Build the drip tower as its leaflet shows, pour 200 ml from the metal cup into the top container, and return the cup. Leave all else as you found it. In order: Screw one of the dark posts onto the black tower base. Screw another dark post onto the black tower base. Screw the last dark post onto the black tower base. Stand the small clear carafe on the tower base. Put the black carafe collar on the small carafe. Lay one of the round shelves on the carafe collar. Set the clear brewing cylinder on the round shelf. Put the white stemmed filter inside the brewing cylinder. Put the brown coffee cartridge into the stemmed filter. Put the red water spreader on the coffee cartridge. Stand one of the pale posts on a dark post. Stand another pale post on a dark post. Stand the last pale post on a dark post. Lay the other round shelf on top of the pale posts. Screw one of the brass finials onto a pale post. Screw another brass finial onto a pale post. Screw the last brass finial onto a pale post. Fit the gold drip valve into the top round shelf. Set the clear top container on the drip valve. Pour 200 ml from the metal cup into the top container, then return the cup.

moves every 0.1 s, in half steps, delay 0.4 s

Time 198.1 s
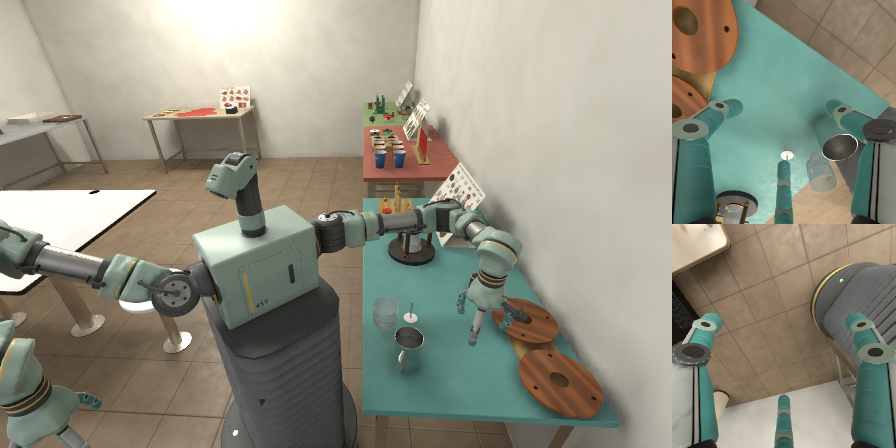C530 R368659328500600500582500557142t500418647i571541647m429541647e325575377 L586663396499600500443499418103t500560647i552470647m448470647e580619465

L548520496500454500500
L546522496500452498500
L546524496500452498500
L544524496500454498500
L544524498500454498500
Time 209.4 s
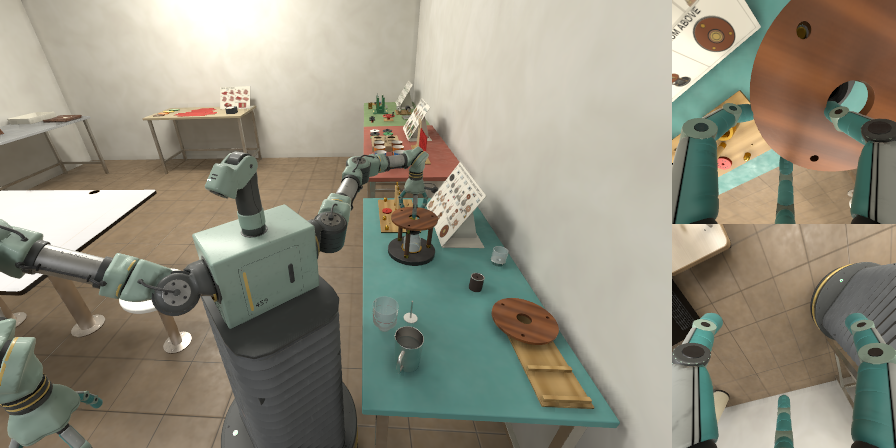C530 R368659328500600500582500557142t500418647i571541647m429541647e325575377 L580668569501600498487498401081t500556646i540480646m459480646e516609540

L498510498
L498510498
L498510498
L500510498
L500508498
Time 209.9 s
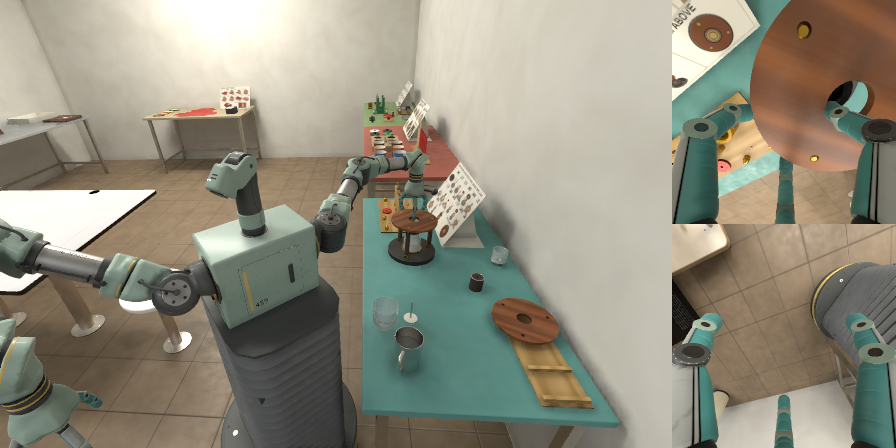C530 R368659328500600500582500558142t500418647i571541647m429541647e325575377 L580671569500600498487498401081t500556646i540480646m459480646e516611541

L500506498
L498506498
L498506498
hold
L500504498
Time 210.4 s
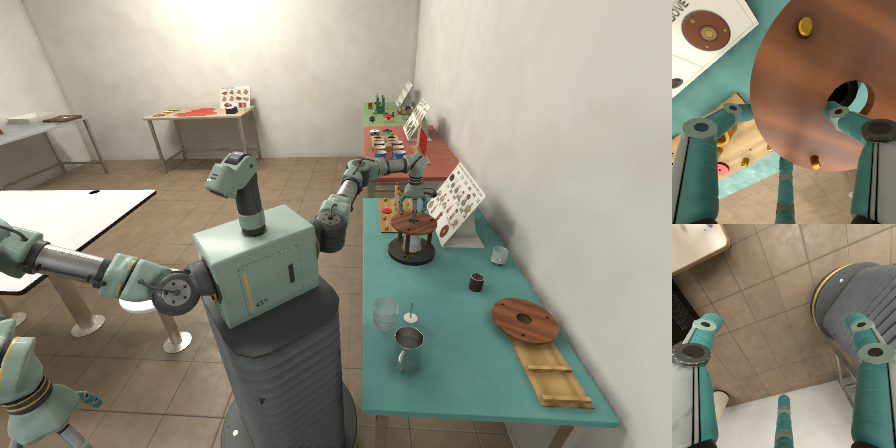C530 R368659328500600500582500557142t500418647i571541647m429541647e325575377 L580674569500600498487498401081t500556646i540480646m459480646e516612541

hold
L500498500
hold
L500498498
hold
hold
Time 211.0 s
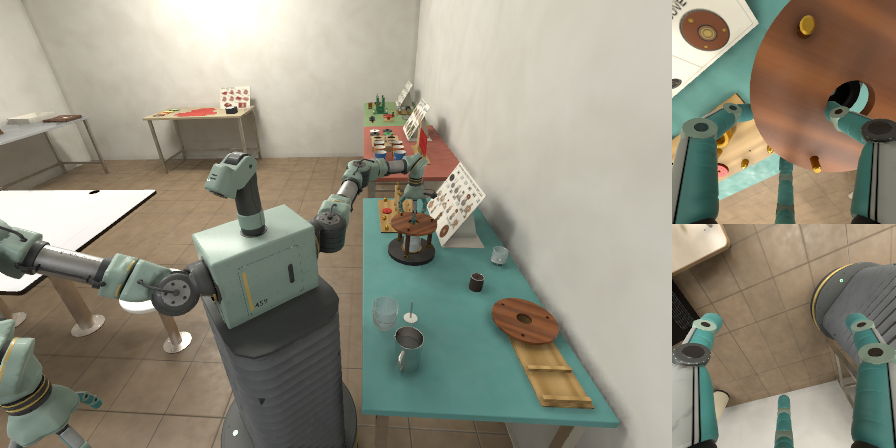C530 R368659328500600500582500557142t500418647i571541647m429541647e325575377 L580675569501600498487498401081t500556646i540480646m460480646e516613541

hold
Lt500475497i485514496m517515496
Lt500489500i494507499m507508499
Lt500501500i501500500m499500500
Lt500502500i502500500m498500500
Lt500503500i503499500m497499500
Lt500503500i503499500m497499500
L498498498t500507500i511493500m489493500
Lt500504500i510492500m490493500
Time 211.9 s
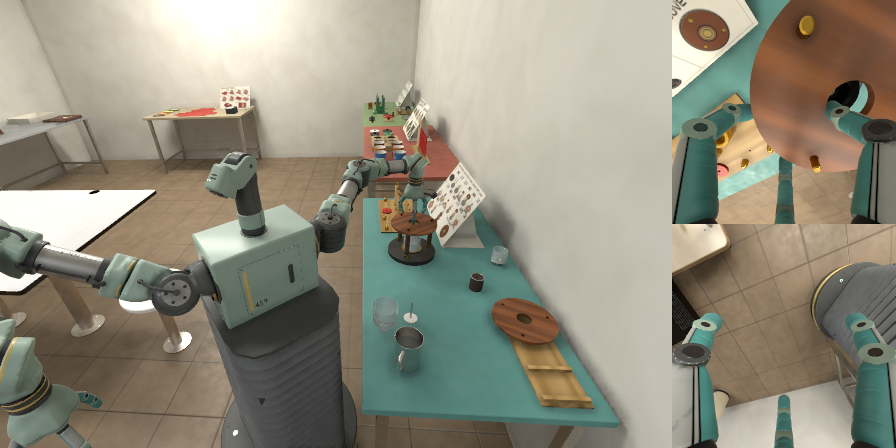C530 R368659328500600500582500558142t500418647i571541647m429541647e325575377 L580675569500600498487498401084t500557647i541479646m459479646e516613541

Lt500501500i507493500m493494500
Lt500496500m498497500
Li500499500
hold
hold
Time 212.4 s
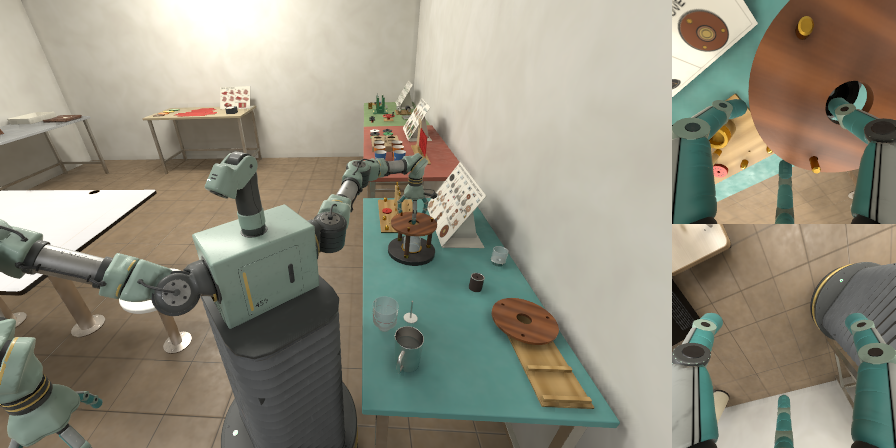C530 R368659328500600500582500557142t500418647i571541647m429541647e325575377 L580675569500600498487498401103t500563647i551473647m449472646e516613541

hold
L500480500
L502462498
L506444488
L515438471502500500500
L530438443
L547444416t500496500i496502500m504502500
L560454396500498500500t500489500i489506500m511506500e533478483
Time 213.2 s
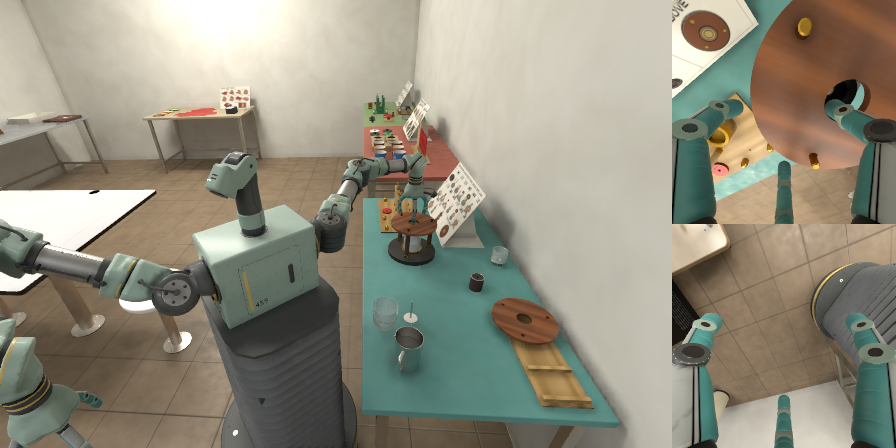C530 R368659328500600500582500557142t500418647i571541647m429541647e325575377 L580673569501600498487498401103t500559647i551471647m448471646e516611541

L566464386t500489500m511506500e541488481
L568478380t500491500i491505500m510505500
L568490378t500495500m505502500
L566508378t500497500m503501500
L564524380t500498500i496502500m504502500e563524474
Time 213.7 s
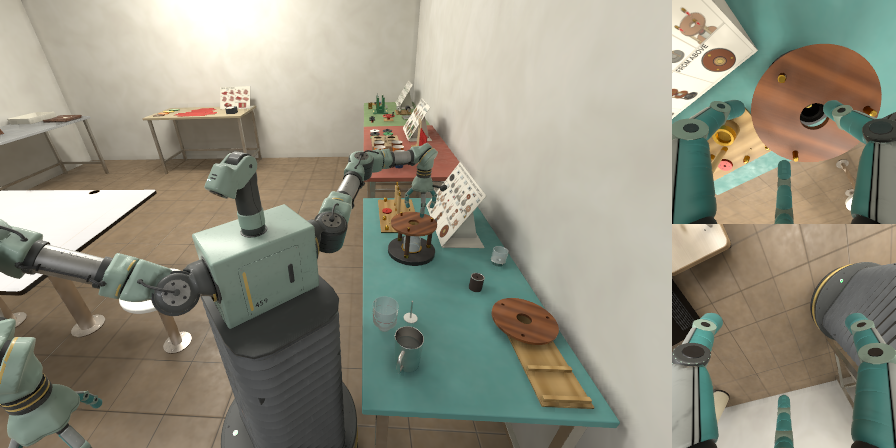C530 R368659328500600500582500557142t500418647i571541647m429541647e325575377 L587661557500600499487499401095t500556647i548473647m452472646e520603538

L562542386498498498500t500493499i489506498m510506498e565536474
L558558394t500499500i499500500m500501500e563548474
L549574412i502498500m497499500e553550476
L538586433500498500500e543550478
L523580459
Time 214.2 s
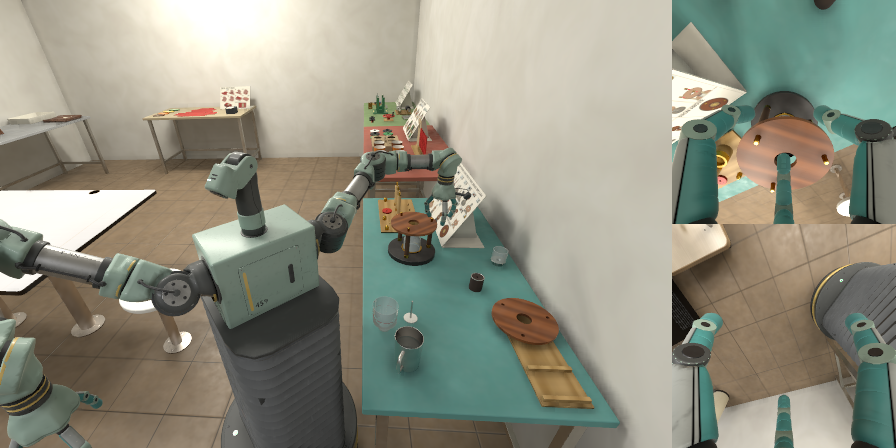C530 R368659328500600500582500558142t500418647i571541647m429541647e325575377 L600660534500600499488499401076t500546647i540477647m461477646e531603533

L511566478
L502540492
hold
hold
hold
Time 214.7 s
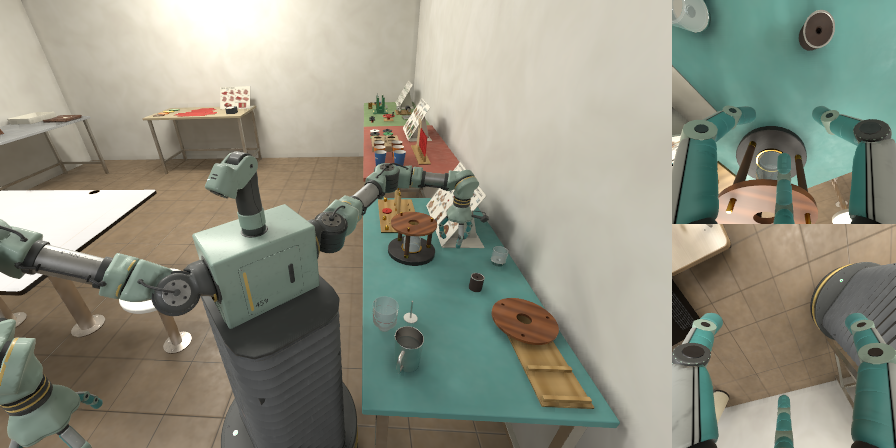C530 R368659328500600500582500557142t500418647i571541647m429541647e325575377 L612676514500600498489498401073t500545647i538478646m461478646e542613528

hold
hold
hold
hold
L498498504
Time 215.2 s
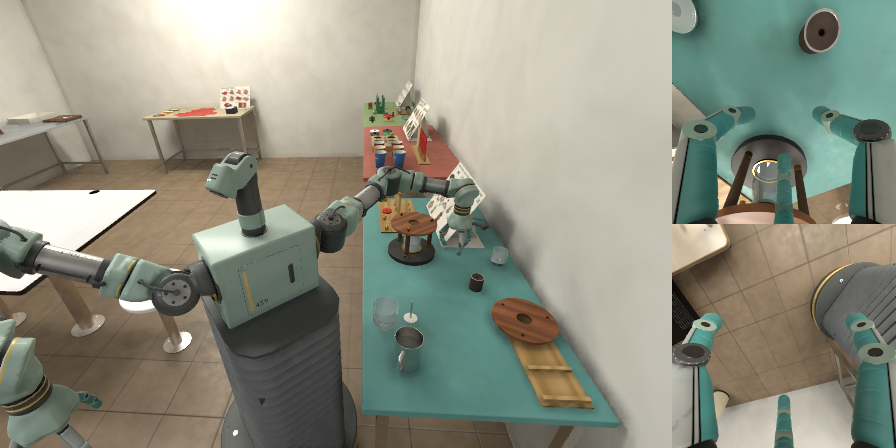C530 R368659328500600500582500557142t500418647i571541647m429541647e325575377 L612681513500600498489498401073t500545647i538477646m461478646e543615528

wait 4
B498502498
B491506493
B482514485
B472522477
B463529470
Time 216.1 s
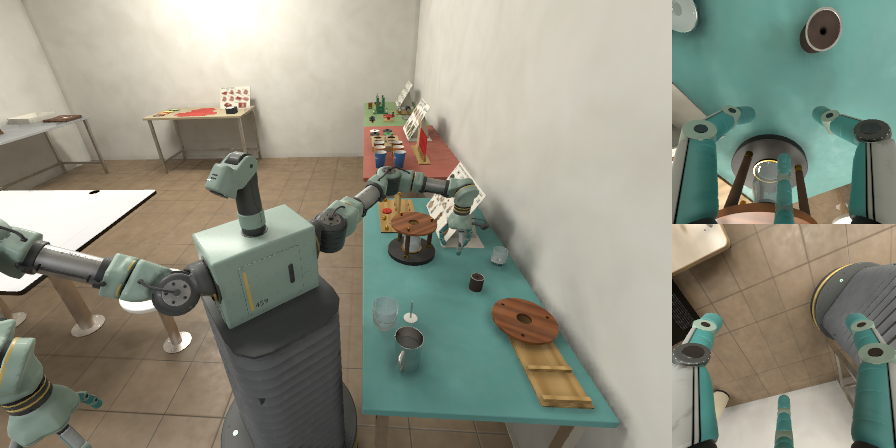C530 R368659328500600500582500557142t500418647i571541647m429541647e325575377 L612681514500600498489498401073t500545647i538477646m461478646e543615528

B456534464
B451539459
B447542456
B446543455
B446543455
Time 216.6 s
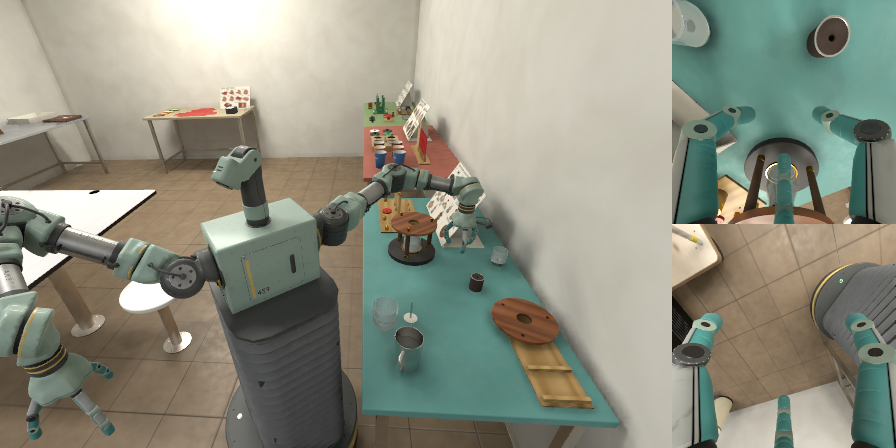C530 R361659349500600500586500551142t500418647i571541647m429541647e322574398 L618681517501600498482499402073t500545647i538477646m461478646e549615535

L500498500 B448541457
B452538460
B458533465
B465527471
B474520479
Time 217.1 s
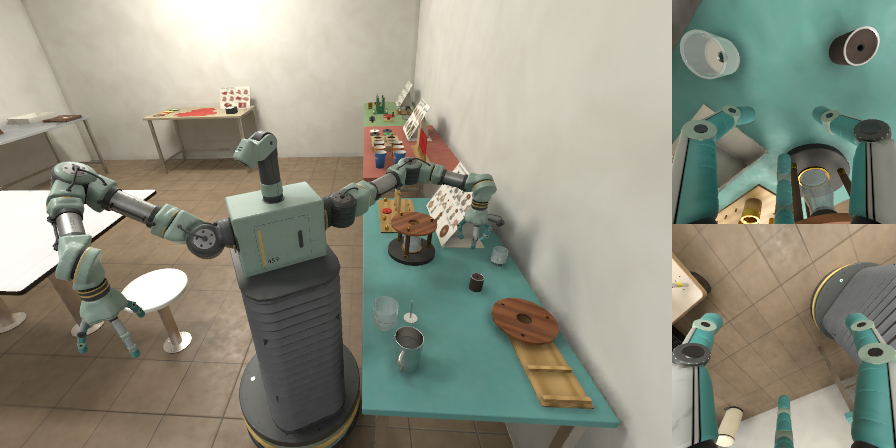C530 R353659397500600500593500537142t500418647i571541647m429541647e322575449 L633681522500600498467498406073t500545647i538477646m461478646e567615550

B484513487
hold
hold
hold
hold
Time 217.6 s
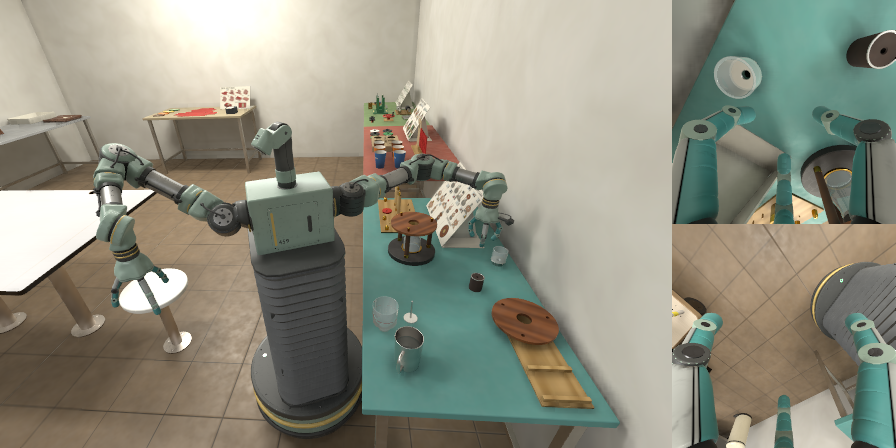C530 R352659429500600499596500528142t500418647i571541647m429541647e326575488 L643682525500600498458498409073t500545647i538477646m461478646e582615560

hold
hold
hold
hold
L500496500
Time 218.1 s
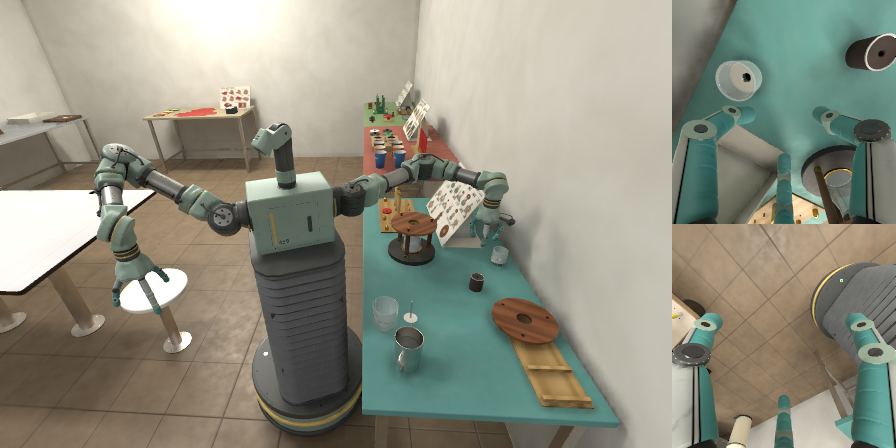C530 R352659430500600500596500527142t500418647i571541647m429541647e327575491 L644681524500600498457499410073t500545647i538477646m461478646e583615561

L512498500
L530500499
L556502498
L578508497502500500500
L586520497
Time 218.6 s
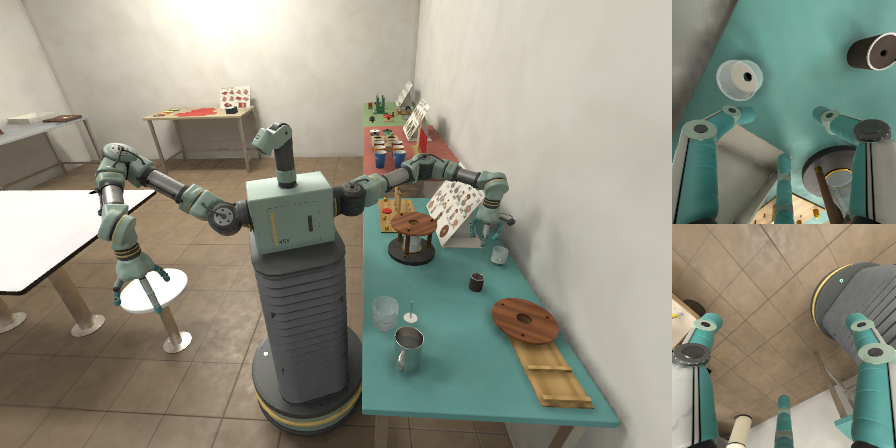C530 R352659430500600500596500527142t500418647i571541647m429541647e327575491 L644681525500600498457498410073t500545647i538477646m461478646e583615561

L582532495
L560536498504500498500
L538532499
L516520501
L506508502
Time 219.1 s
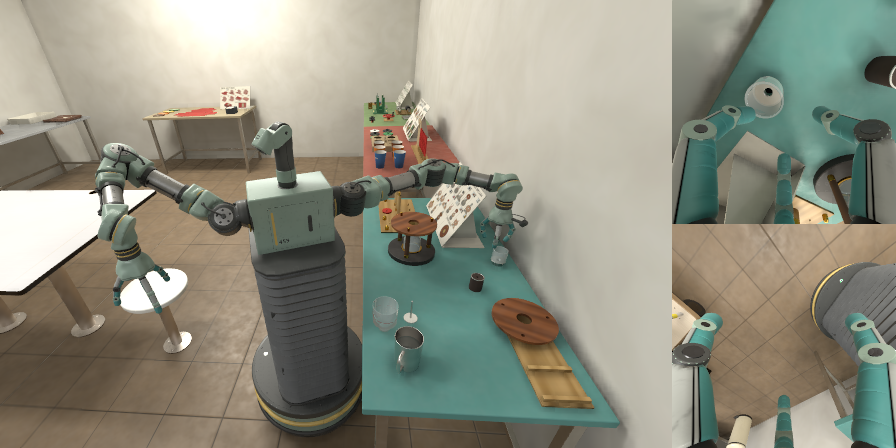C530 R352659430500600500596500527142t500418647i571541647m429541647e327575491 L657684524499600499457498410074t500545647i538477646m461478646e590617549

hold
hold
hold
L498510502
L498522502
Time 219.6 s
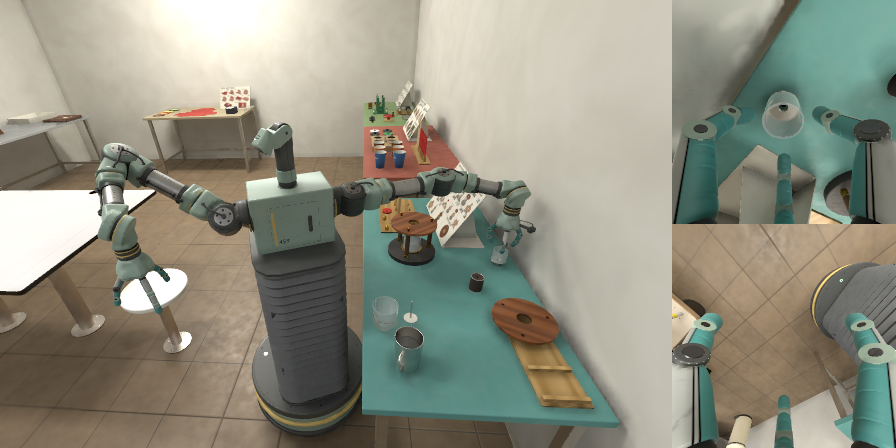C530 R352659430500600500596500527142t500418647i571541647m429541647e327575491 L664689524500600500457500410074t500545647i538477646m461478646e596622537

L498532502
L498534502
L498530502
L498524500
L498514500
hold
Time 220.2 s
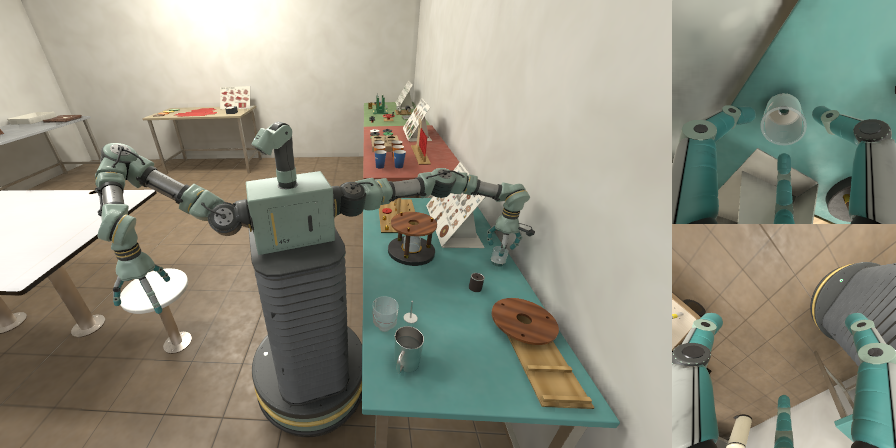C530 R352659430500600500596500527142t500418647i571541647m429541647e327575491 L664694524500600500457500410074t500545647i538477646m461478646e596623536

hold
hold
Lt500496500i497502500m503502500
Lt500488500i490506500m510506500
Lt500488500
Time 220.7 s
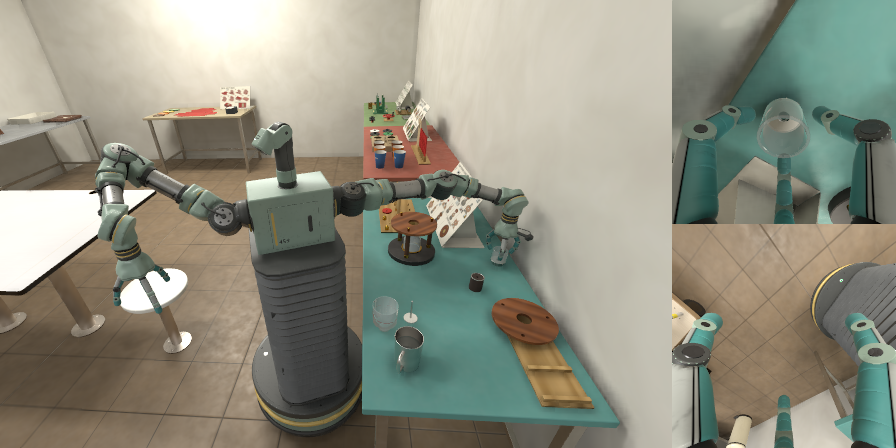C530 R352659430500600500596500527142t500418647i571541647m429541647e327575491 L664698524500600500457500410074t500545647i538477646m461478646e596624534

Lt500498500i498502500m503501500
Lt500493498i490506498m510505498
Lt500486495i483510494m517510494
Lt500481494i477513491m523513491
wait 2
Lt500484495
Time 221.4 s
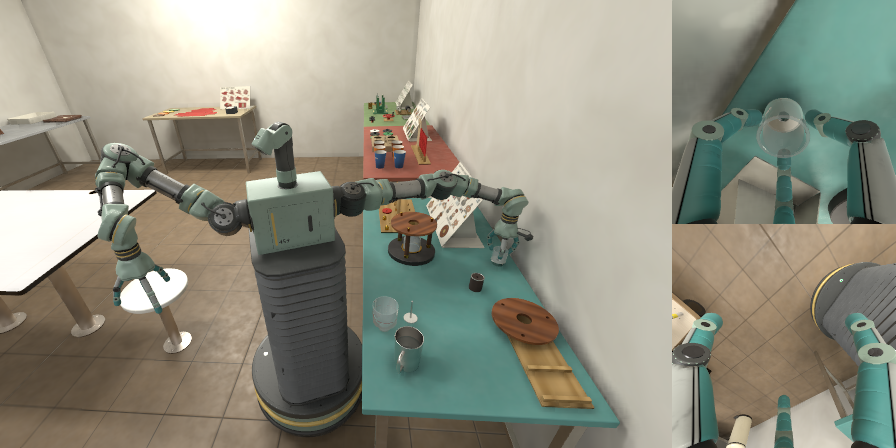C530 R352659430500600500596500527142t500418647i571541647m429541647e327575491 L664698524500600500457500410056t500536646i531482646m469482646e596624534

Lt500485495m520511492
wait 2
L496478500i480512492
L490460498
L470438491498500500500
L445426484e469470583
L419422477e459464597
L403428469
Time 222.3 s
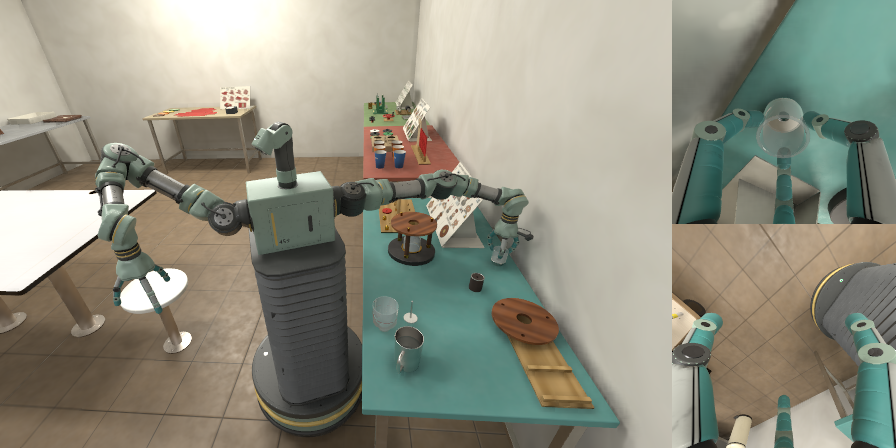C530 R352659430500600500596500527142t500418647i571541647m429541647e327575491 L664697524500600500457500410051t500533646i529483646m471483646e596624534

L391444464
L385464460
L387490460e464492557
L397514464
L421532473
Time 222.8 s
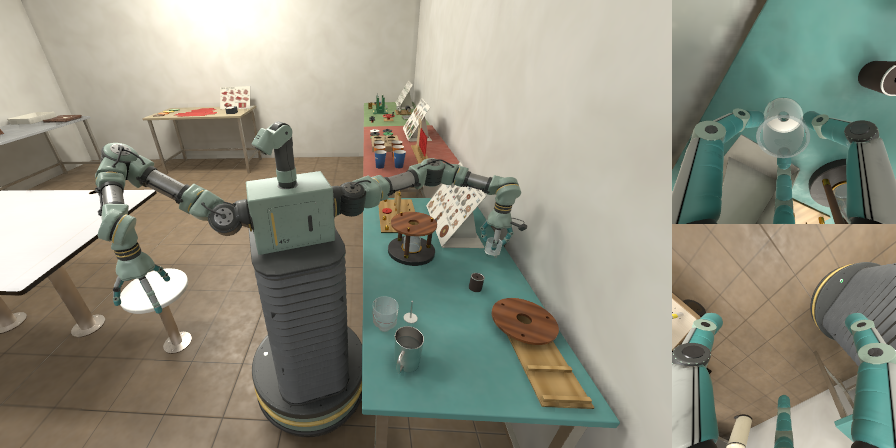C530 R352659431500600500596500527142t500418647i571541647m429541647e327575491 L653684520501600500457500410051t500533646i529483646m471483646e590617550

L449538482
L474528491
hold
hold
hold
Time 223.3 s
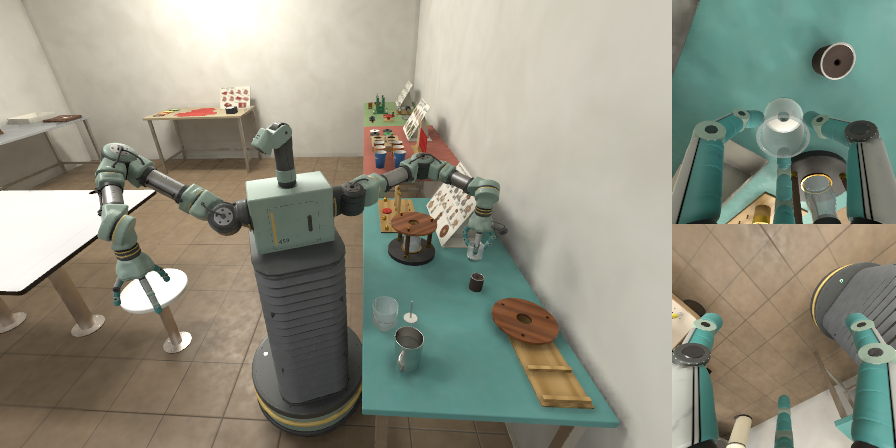C530 R352659430500600500596500527142t500418647i571541647m429541647e327574491 L632683512501600500457500410051t500533646i529483646m471483646e582615562

hold
hold
Lm520510493
L500498502
hold
L500498502
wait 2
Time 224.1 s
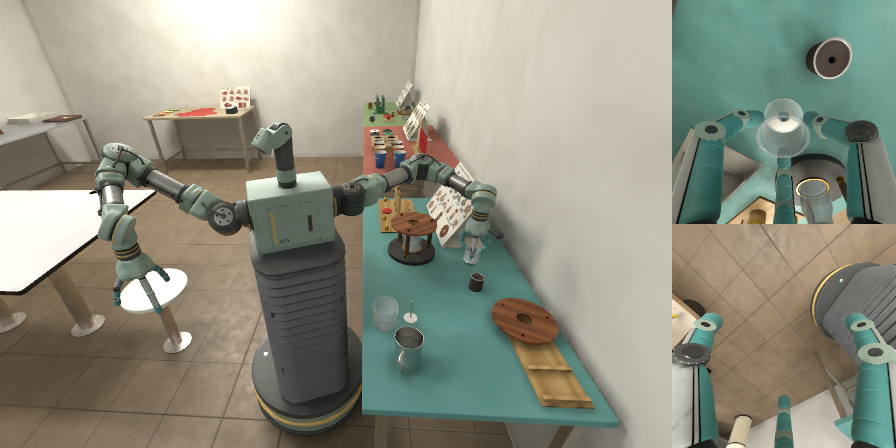C530 R352659430500600500596500527142t500418647i571541647m429541647e327574491 L628687511500600500457500410051t500533646i529483646m471483646e582616563

R498496502 L500494500
R498486502e500490500 L500486500e500490500
R498474500e500476500 L498472500e500476500
R498458500e500460500 L498456502e500460500
R498446500e502448502 L498442502e500450500
R498436502e504442504 L498432502e500444500
R498438502e502442502 L500436500e500444500
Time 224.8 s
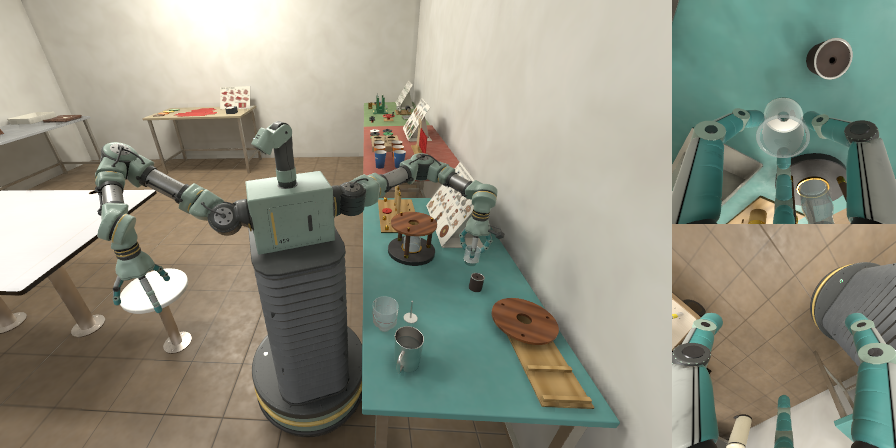C530 R352658431500600500596500527142t500418647i571541647m429541647e327574491 L629686511500600500457500410051t500533646i530483646m471483646e582616562

R498440502e502442502 L498438500t500486496i479510492m519510493e500442500
R498444500e500446500 L498442500e500444500
R498448500e500448498 L498446500e500446500
R500448500e498450498 L498446502e500448500
R500448500e498448498 L498446502i480511492e500448500
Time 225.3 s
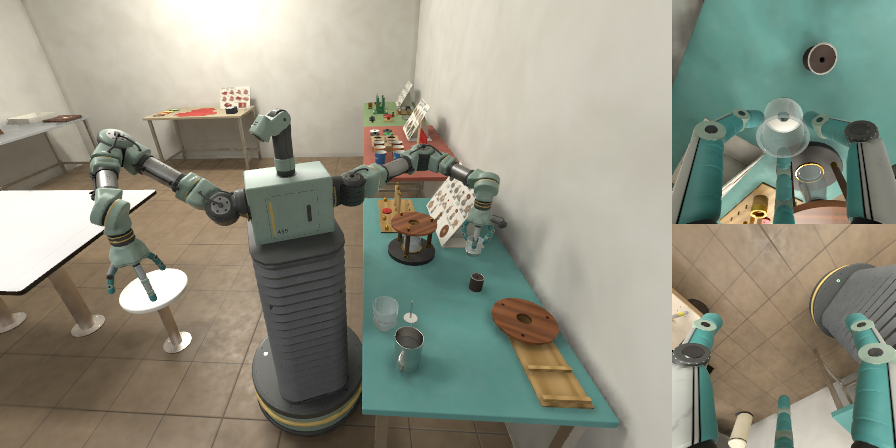C530 R352646431500600500596500527142t500418647i571541647m429541647e328564492 L629674511500600500457500410051t500533646i530483646m471483646e582606563

R498444502e500446500 L498442500t500487496i481511493e500446500
R498442502e500444500 L498440500e500446500
R498442502e500442500 L498440500i481510493e500444500
R498442500e500442500 L498440500m518509494e500442498
R498444500e500444500 L498442502e500444498
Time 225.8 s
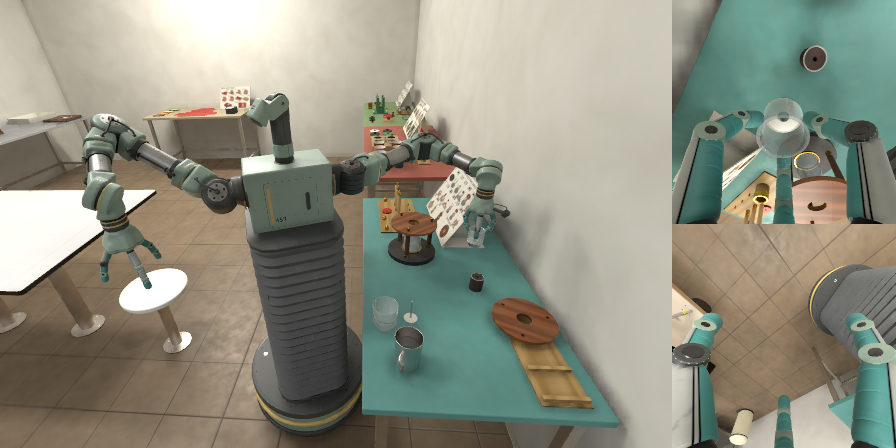C530 R352635430500600500596500527142t500418647i571541647m429541647e328553491 L629663511500600500457500410051t500533646i529483646m471483646e582594563

R498452500e498450498 L498450500e502448498
R498464500e496458494 L498462502e502456498
Re496474494
R498492502
L500496500
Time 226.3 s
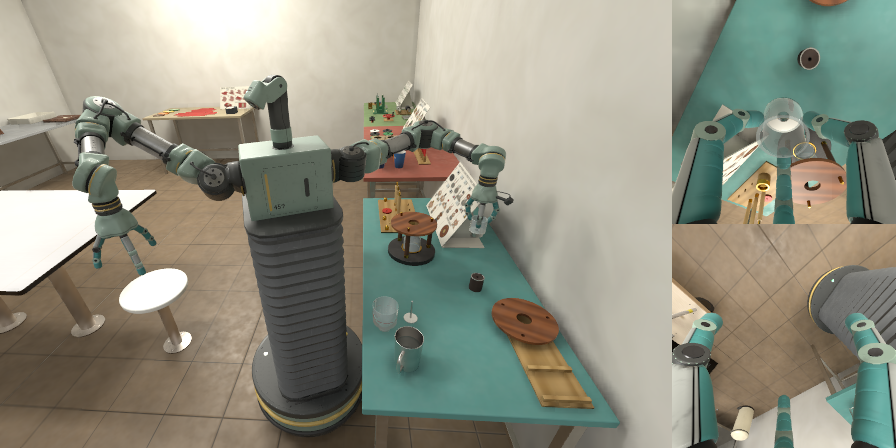C530 R352623430500600500596500527142t500418647i571541647m429541647e328541491 L629651511500600500457500410051t500533646i529483646m471483646e582583563

hold
hold
hold
hold
B500499503
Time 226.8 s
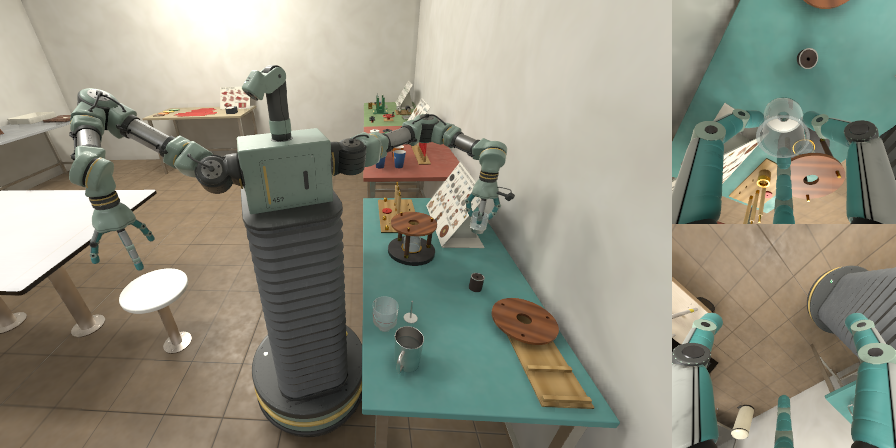C530 R352620431500600500596500527142t500418647i571541647m429541647e327535491 L629648511500600500457500410051t500533646i529483646m471483646e582577563

B501497514
B502495529
B504492544
B505489557
B506487567
B506486574
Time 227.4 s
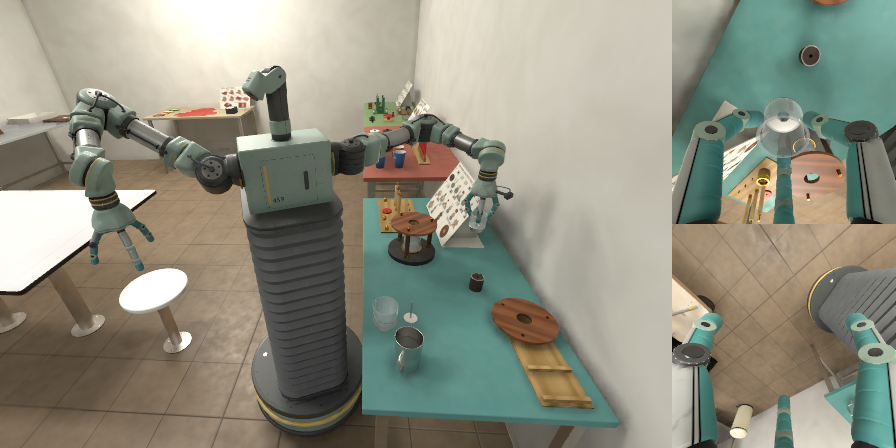C530 R354620428500600500596500529142t500418647i571541647m429541647e327535489 L628648515500600500459500409051t500533646i529483646m471483646e581577564

B507485577
B507485577
B506486573
B505488565
B505490555
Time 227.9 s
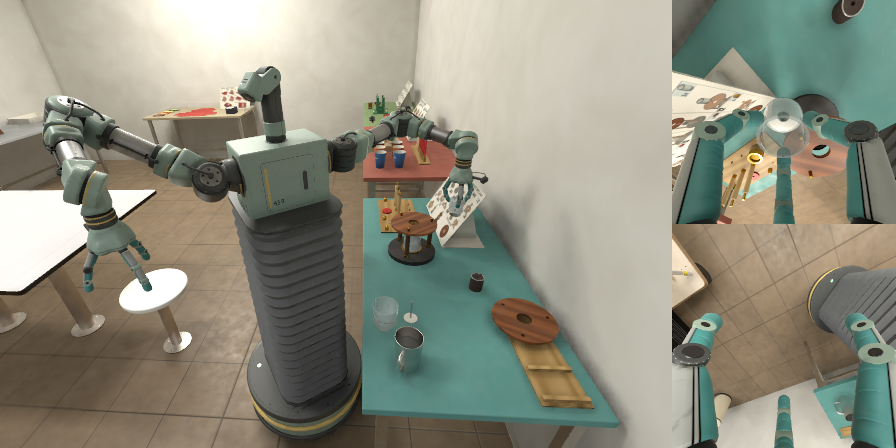C530 R368620403500600500587500550142t500418647i571541647m429541647e328535460 L616648549500600500480500402051t500533646i529483646m471483646e562577585

B504492542
B502495527
hold
hold
hold
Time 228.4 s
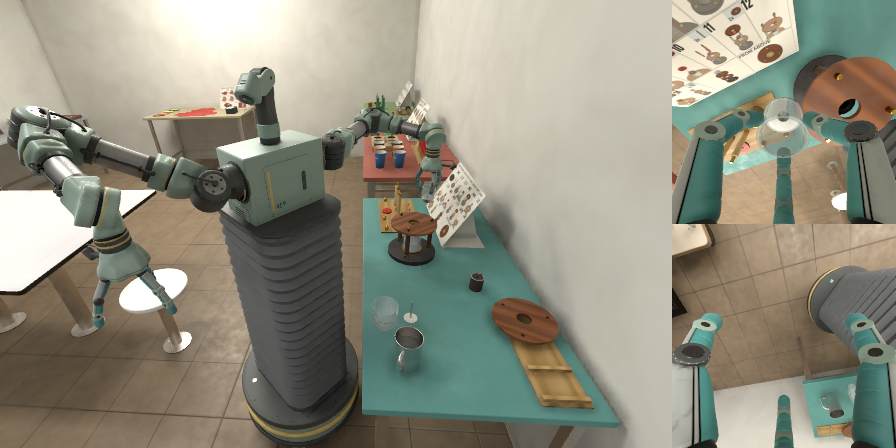C530 R388620381500600500573500568142t500418647i571541647m429541647e338535425 L596648580500600500503500400051t500533646i529483646m471483646e534577603

hold
hold
hold
L489494482
L479492463
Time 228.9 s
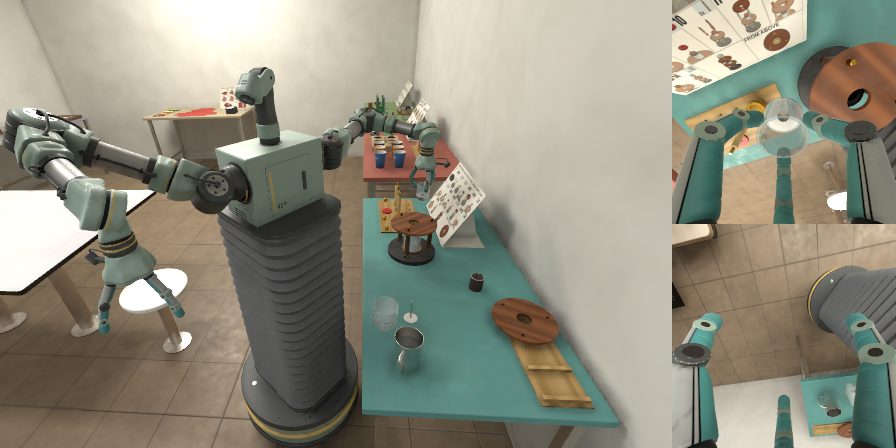C530 R391620379500600500571500571142t500418647i571541647m429541647e340535419 L593648584500600500507500400051t500533646i529483646m471483646e528577606

L466490433
L455488410500498500500e500500500
L446492392e506506498
L444502384e520514491
L444518386e526518489
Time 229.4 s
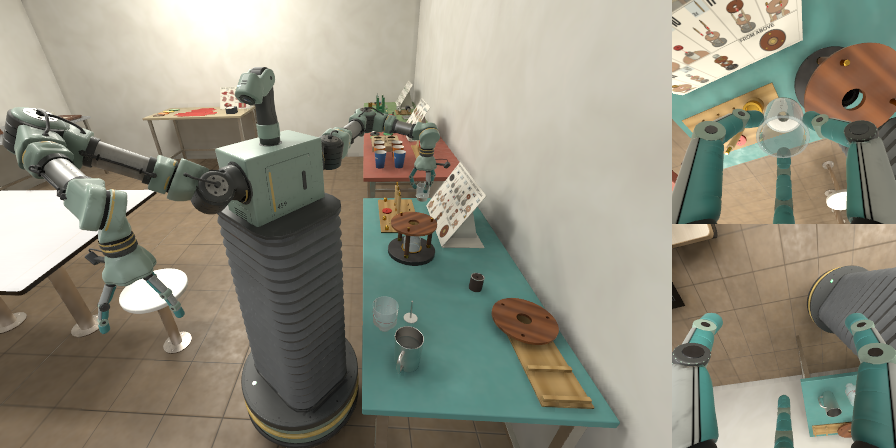C530 R391620379500600500571500571142t500418647i571541647m429541647e340535419 L592647582500600500506500400051t500533646i529483646m471483646e527577606

L450534398500498500500e533520485
L461544425
L474542453
L487528478
hold
